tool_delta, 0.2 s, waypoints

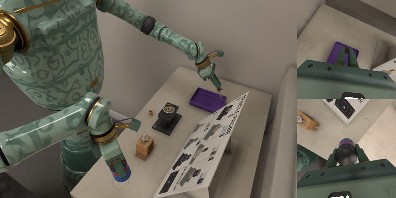R -79 565 338, 23 97 -12, 37 -20 -91, 52. L 345 627 812, 62 75 -23, -33 -1 -94, 11. Base. Camera 755, 1 67 75, 100 -1 0

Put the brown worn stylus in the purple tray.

R500500499500500500490 L490500508501500499499 B500500500
